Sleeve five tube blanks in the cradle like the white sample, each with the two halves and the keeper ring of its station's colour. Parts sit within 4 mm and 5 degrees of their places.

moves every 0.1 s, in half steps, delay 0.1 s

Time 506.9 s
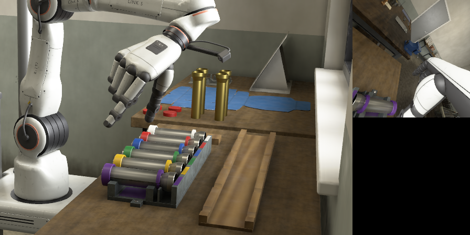C513 R475579565464593512447491416097t521485675i522643678m509562605r486557594l470556584e421522638

R484498446496508500500
R486498456496506500500
R491496467498504501500
R494498478498504501500
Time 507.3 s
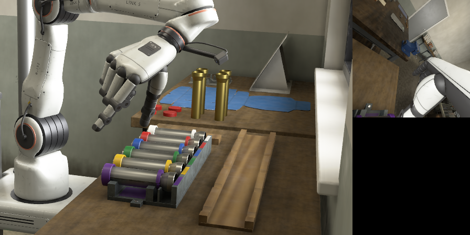C513 R472578555465593514443490419097t521485675i522643678m509562605r486557594l470556584e425522635

R497500488
hold
hold
R499498503
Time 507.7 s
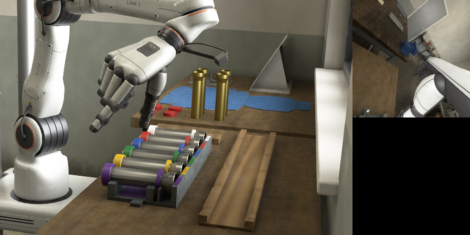C513 R472579553465593513442489419097t521485675i522643678m509562605r486557594l470556584e425522634

hold
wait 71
Ri500506498
hold
hold
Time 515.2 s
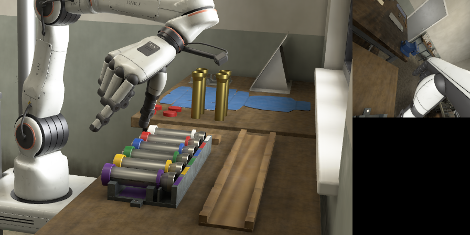C513 R472578554465593513442489419097t521485675i522644678m509562605r486557594l470556584e425522634

hold
hold
hold
hold
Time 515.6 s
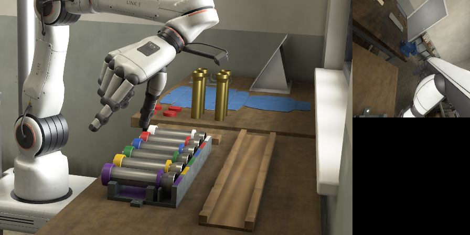C513 R472578554465593513442489419098t521485675i522645677m509562605r486557594l470556584e425522634

hold
hold
hold
hold
